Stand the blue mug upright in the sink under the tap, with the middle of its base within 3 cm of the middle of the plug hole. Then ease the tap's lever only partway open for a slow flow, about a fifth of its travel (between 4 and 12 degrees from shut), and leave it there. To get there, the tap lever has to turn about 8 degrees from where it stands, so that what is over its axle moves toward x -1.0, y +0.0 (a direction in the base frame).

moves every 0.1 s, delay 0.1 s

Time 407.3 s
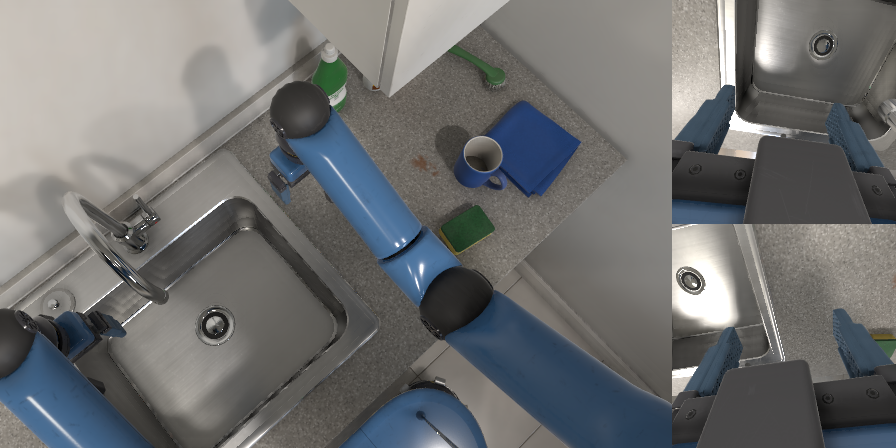C575 R491713326500600500575500566094e542676269 L411711255500600500575500566094e461676197

hold
R504501497501501501500
R510503494503502502500
R520507490507504504500
R532511486510507505500 L501499499
R542513485512509506500
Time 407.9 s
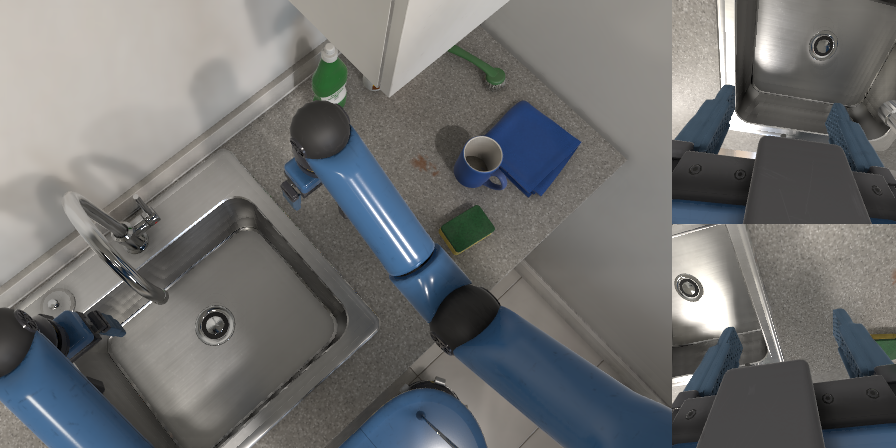C575 R497715323496600508578498563094e547684264 L410711255500600500575500566094e461675198

R548513488512509507500
R551513492512508507500
R552512497511507506500
R553512503509507505500
R553511507508506504500
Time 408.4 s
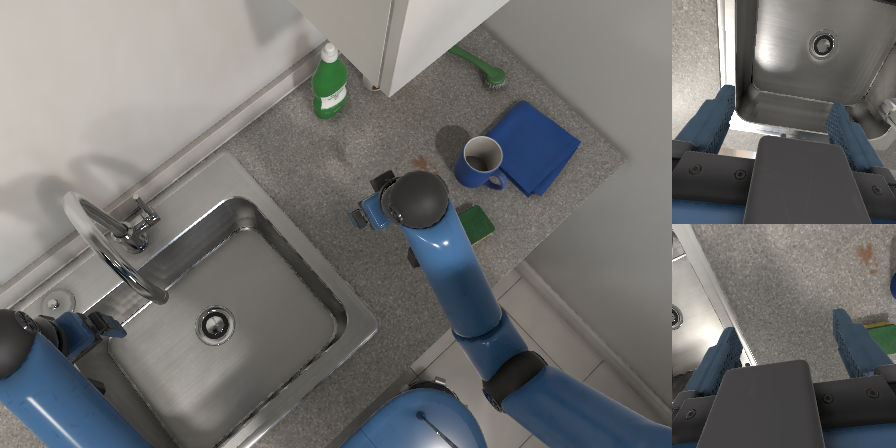C575 R524722319486594531587497549094e569705245 L411711255500600500575500566094e461676197

R552509510508505504500
R552508514507505504500
R552509516506505503500
R552509517506505503500
R551510519507505503500
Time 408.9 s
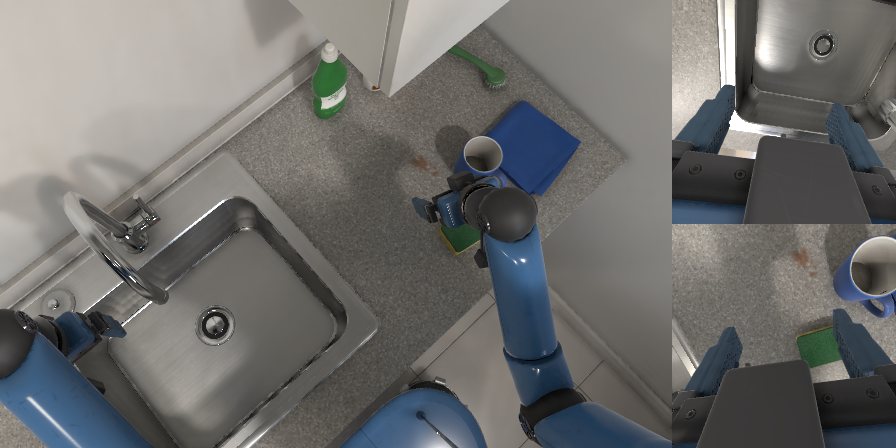C575 R554728326483588544592498540094e584712232 L411711255500600500575500566094e461676197

R549511521507505503500
R544513521507505503500
R536516522507505504500
R524516519506504503500
R511512514505503502500
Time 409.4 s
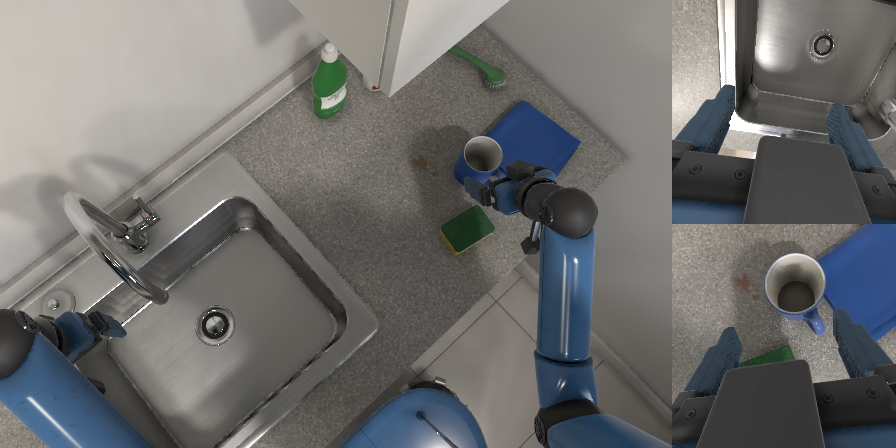C575 R577735337481580557595500531094e590713228 L411711255500600500575500566094e461676197

R503508508503502501500
hold
hold
hold
hold
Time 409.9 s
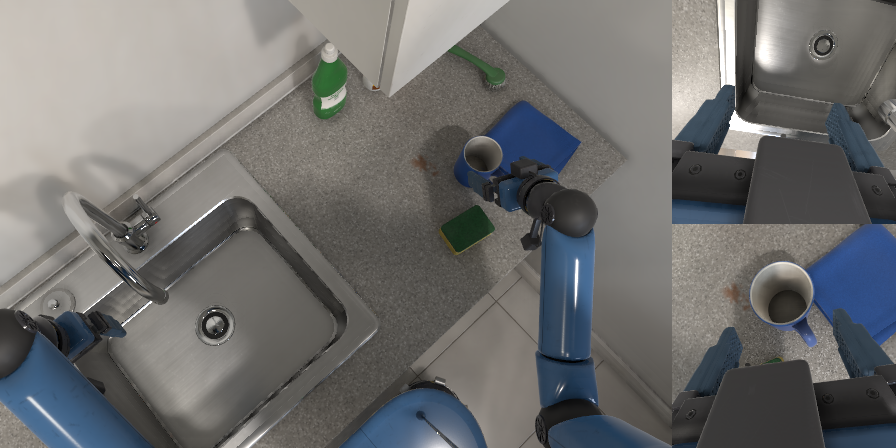C575 R579738340482578560596500529094e591713227 L410711255500600500575500566094e461676197

R499502504
R497506510
R495515516
R494523519
R494526521
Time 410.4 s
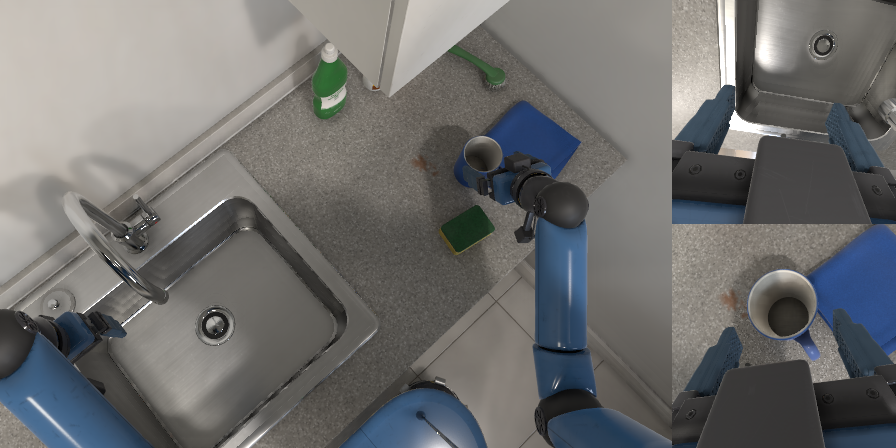C575 R578741344482578560596500529094e591712231 L411711255500600500575500566094e461676197

R493527521
R494524519
R496519514
R497512509
R498507506
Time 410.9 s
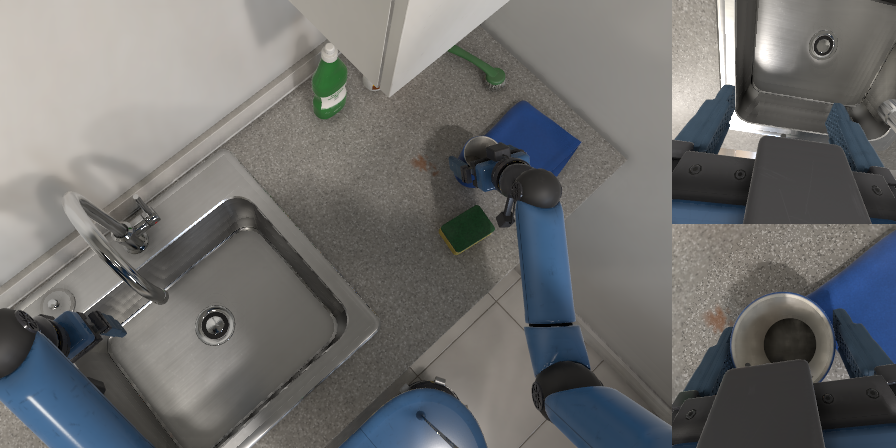C575 R574756355482578560596500529094e590710240 L411711255500600500575500566094e461676197

hold
hold
R500500500
hold
R500500500500500500460
R500499500500500500460
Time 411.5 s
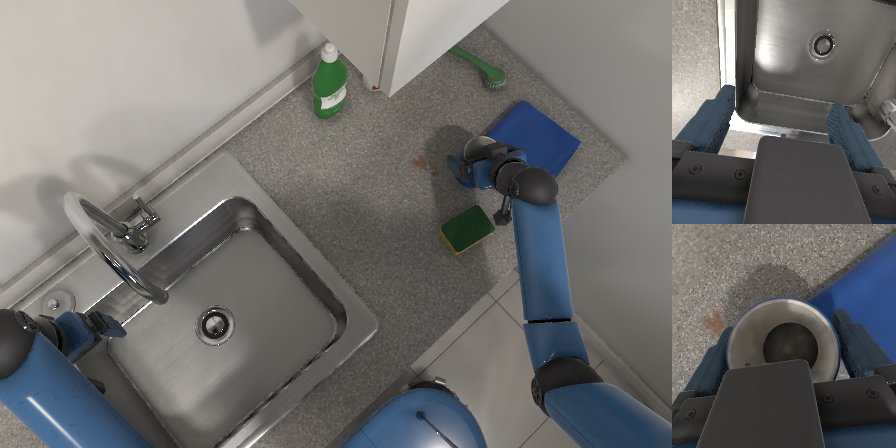C575 R574757357482578560596500529094e589709241 L411711255500600500575500566094e461676197

R500499499500500500460
hold
hold
R500500500501500500460
R500499500501500500490
R498494499500499500490
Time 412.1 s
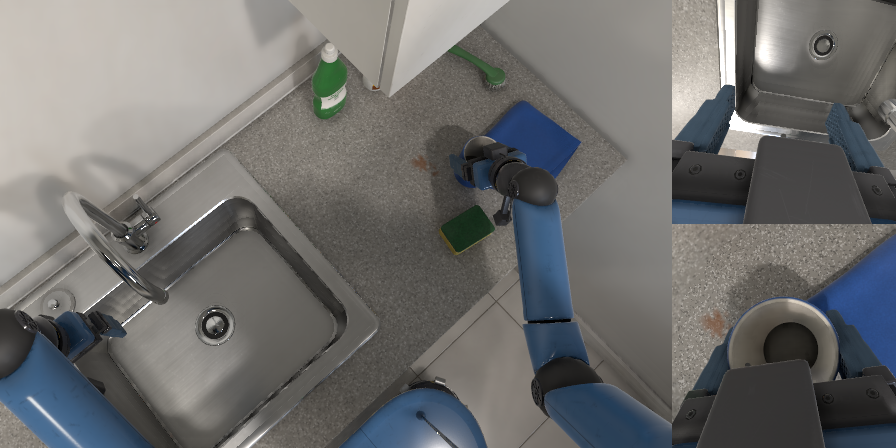C575 R574757356482578560596500529082e589709241 L411711255500600500575500566094e461676197

R493488496500499500490
R481484489500497500500
R469482481500494500500
R460485476500493500500
R455489473500492500500
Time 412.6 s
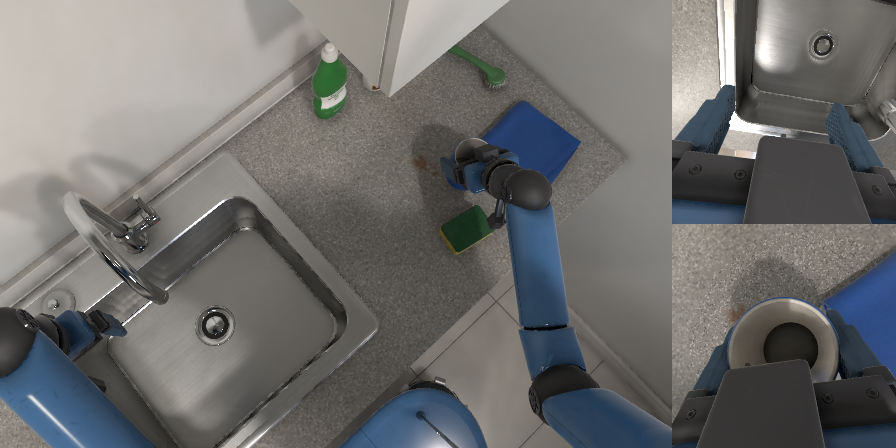C575 R568752353479578559594500533082e588710238 L411711255500600500575500566094e461676198

R454493472500491500500
R454494473500491501500
R454496473500492501500
R454497473500492500500
R454498473500491500500
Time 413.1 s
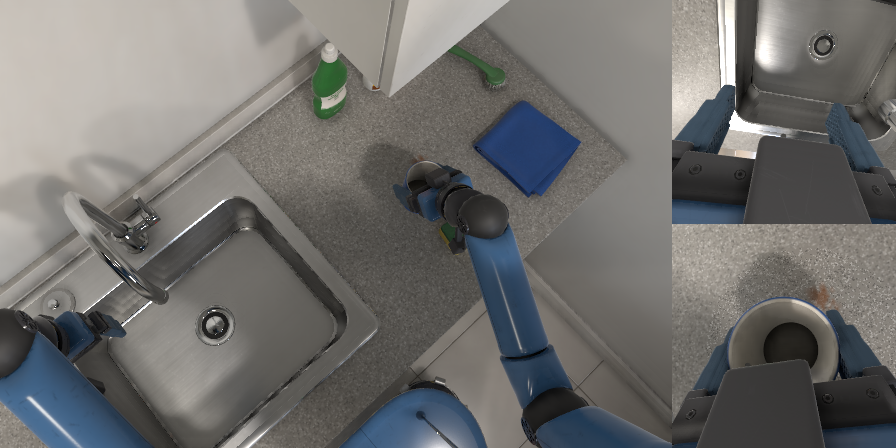C575 R543747339470578556588500547082e585712230 L410711255500600500575500566094e461676197

R453497472500491500500
R454498472500491500500
R454499472500491501500
R454500473500491501500
R454500473500492500500
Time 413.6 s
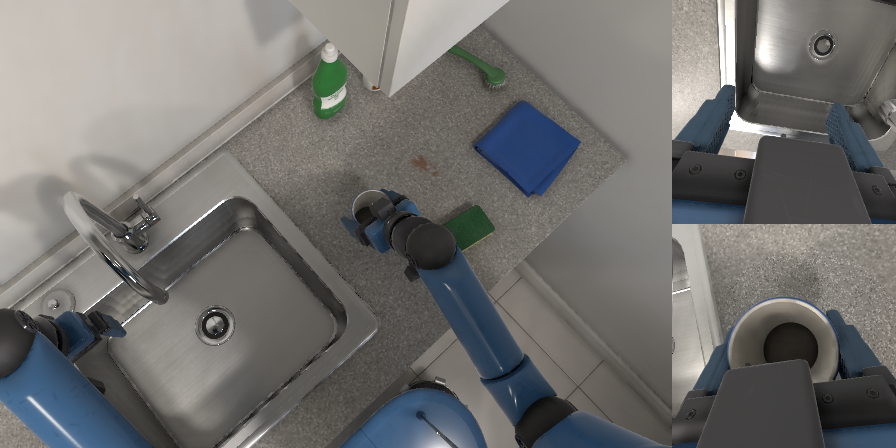C575 R514747322461578550579500562082e582712227 L410711255500600500575500566094e461676197

R454500473500492500500
R454502472500491500500
R454502472500491500500
R454502473499491500500
R454503473499491501500
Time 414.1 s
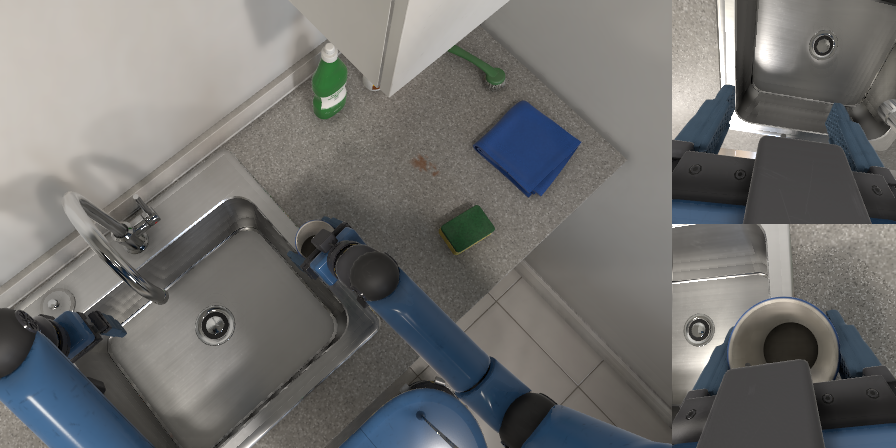C575 R488749307454578543568499574082e575711228 L410711255500600500575500566094e461676197

R455504473500491501500
R455506474500492500500
R455506474500492500500
R455507474500491500500
R455509474500491500500
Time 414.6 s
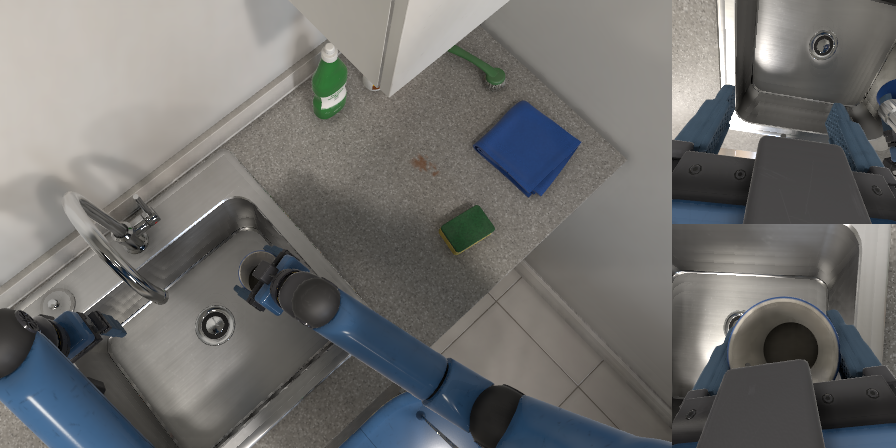C575 R465751294448578536556500583082e562707231 L411711255500600500575500566094e461676197

R455511475500491500500
R457512477500492500500
R462511480500493500500
R469510484499494500500
R479508489499495500500
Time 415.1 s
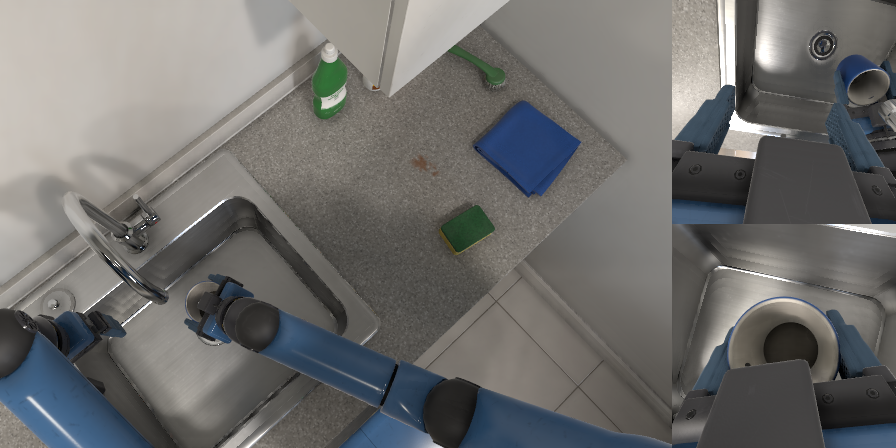C575 R438759280443578527541499591082e544698233 L410711255500600500575500566094e461676197

R488505494500497500500
R495502497
hold
hold
hold
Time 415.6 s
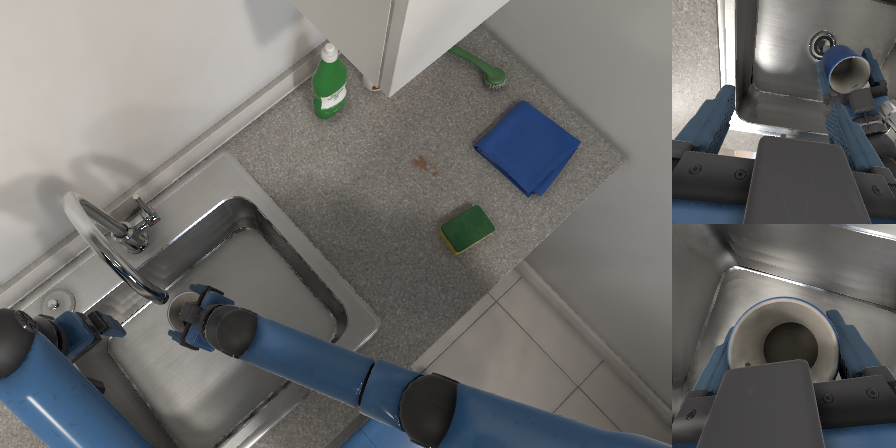C575 R431762276441578523537500593082e537693235 L410711255500600500575500566094e461676197

hold
R500500500 L500501500
R500505500e500506500 L500505500e500506500
R501511500e501515500 L501512499e500514500
R501518500e501520500 L501519499e500520500
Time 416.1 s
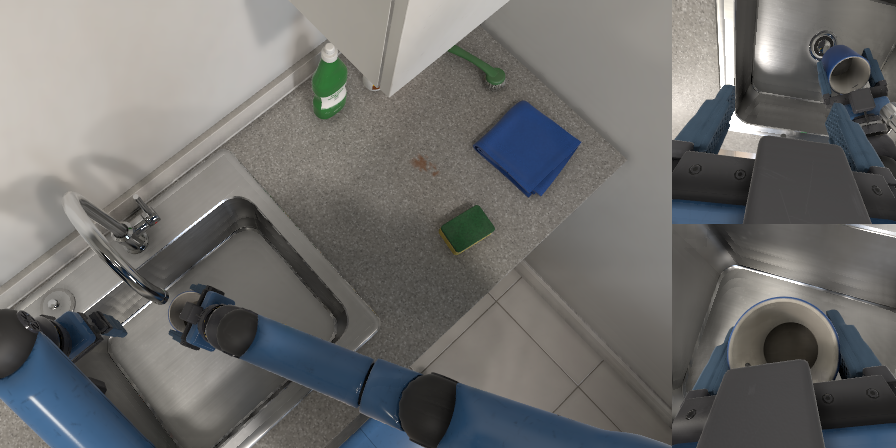C575 R431764276442578523537500593082e537694235 L410713255500600500575500566094e461676197

R500523500e499519501 L500523500e500521500
R500524500e498519501 L500524500e501522499
R500522500e499519500 L500523500e501521499
R501520499e500520500 L501521499e500521500
R501516499e501521500 L501517499e500520500
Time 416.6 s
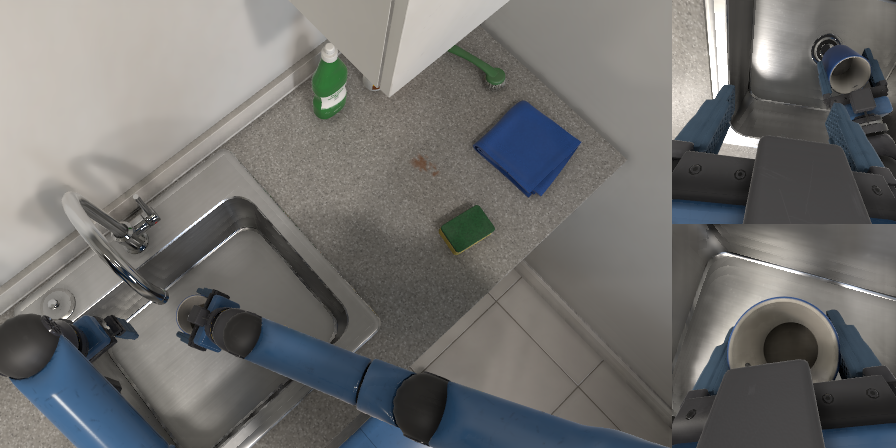C575 R431777276442578523537500593082e536704235 L410726255500600500575500566094e461688197

R501516499e501521500 L501517500e500519500
R500518500e500520500 L501518500e500519500
R500520500e500520500 L501520500e500520500
R500519500e500521500 L500520500e500521500
R501519500e501521500 L500520499e500521500
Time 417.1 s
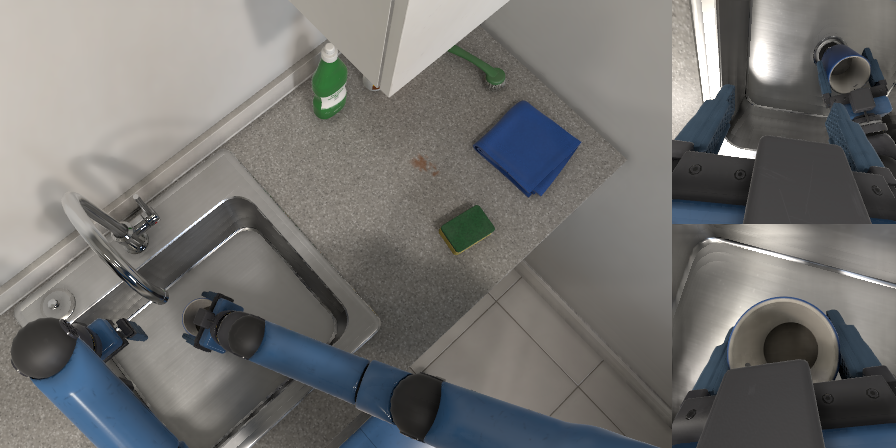C575 R431788276441578523537500593082e536715235 L411737255500600500575500566094e461699197

R501518499e501521500 L500518499e500520500
R501516499e501521500 L501517499e500519500
R500512499e502522499 L501513500e499518501
R500507500e501515500 L501507500e499512501
hold
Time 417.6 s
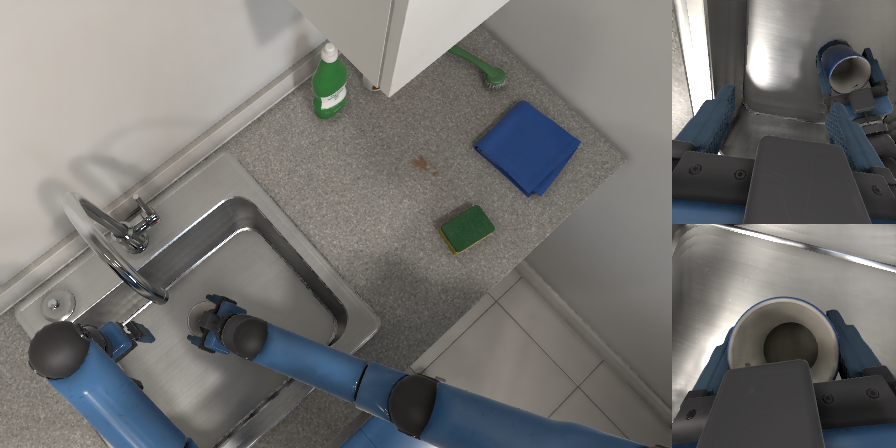C575 R431797276442578523537500593082e537727235 L411747255500600500575500566094e461710197

hold
hold
hold
hold
R500500500
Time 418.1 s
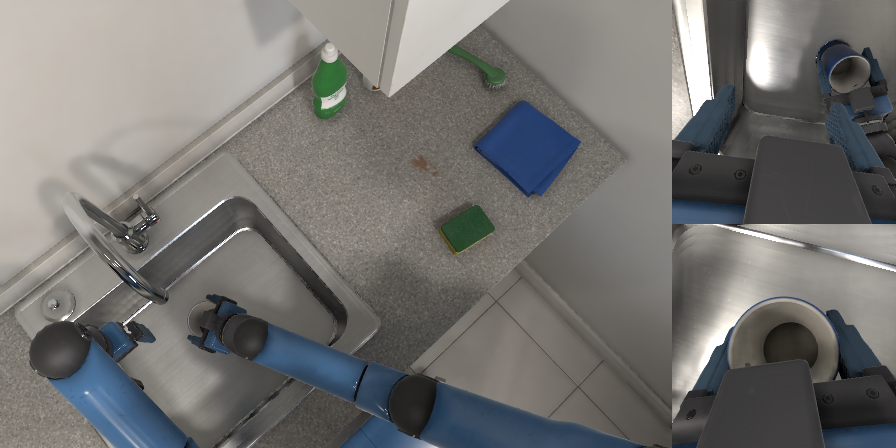C575 R431797276441578523537500593082e537728235 L411746255500600500575500566094e461711198

R499502500499499499500
R498503500499499498500
R498504500499500498500
R499504500
R500504500500500499500
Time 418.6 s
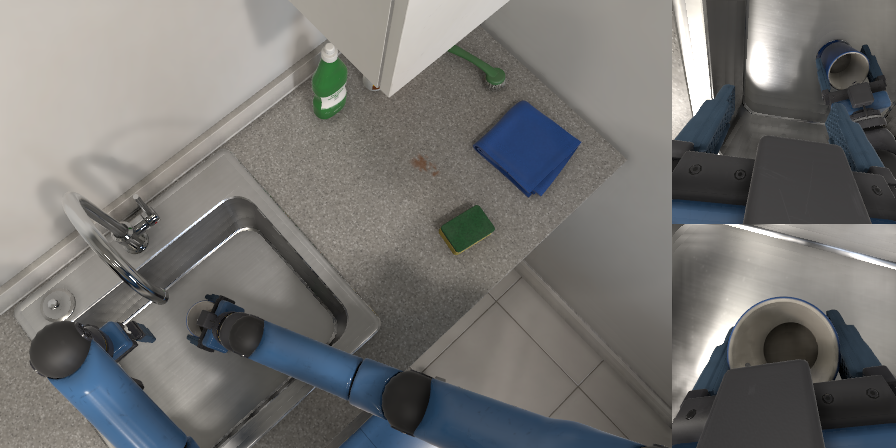C575 R430799277443579522536500593082e534725236 L411747255500600500575500566094e461711198

R501499500500500500500
hold
hold
R500499500500500499500
hold
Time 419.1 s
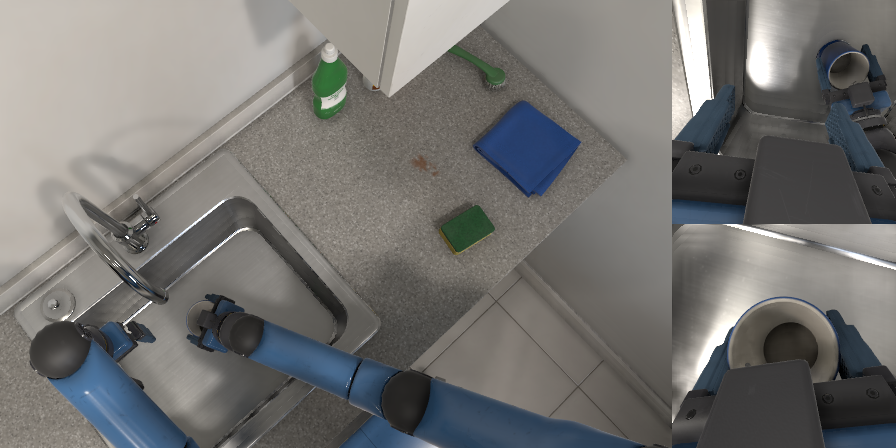C575 R430799277443579522536500593082e534725236 L411747255500600500575500566094e461711197

hold
R500499499500500500514
hold
hold
hold
R501500500
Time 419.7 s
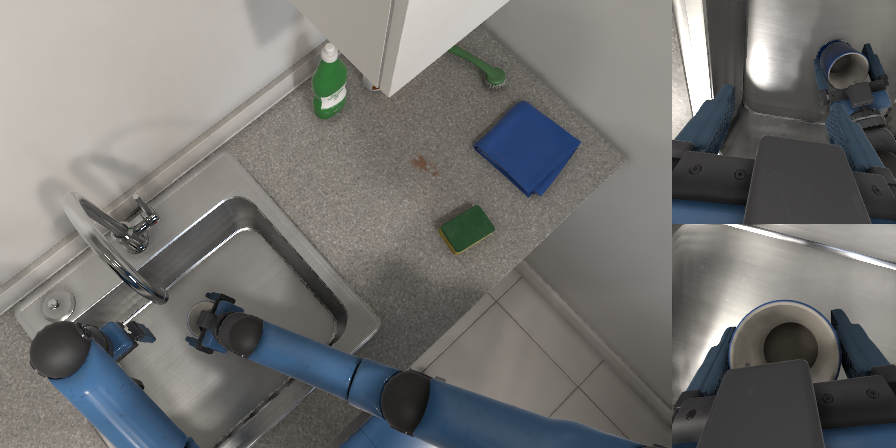C575 R430799277443579522536500593090e533725236 L411747255500600500575500566094e461711198

R504496499
R508491498
R513481496
R519470496
R523462498501501502500
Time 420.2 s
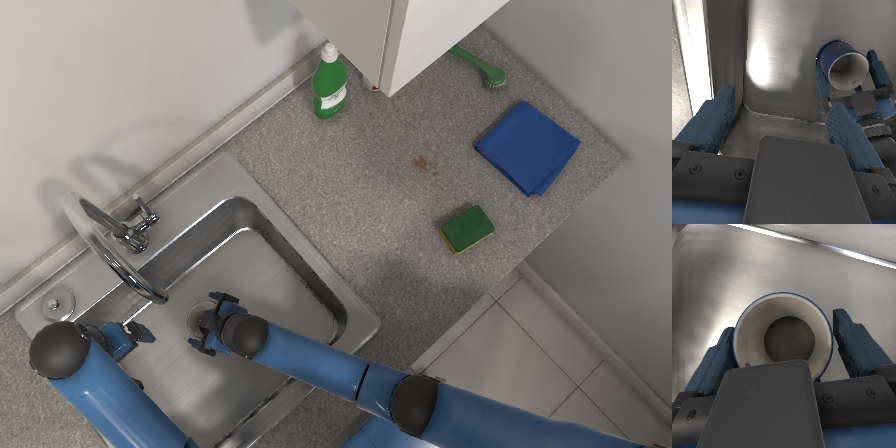C575 R433794276443579522536500593094e539730234 L411747255500600500575500566094e461711198

R524457502501501503500
R522455508501501504500
R519454515502502505500
R516455521502502506500
R512456526502503507500
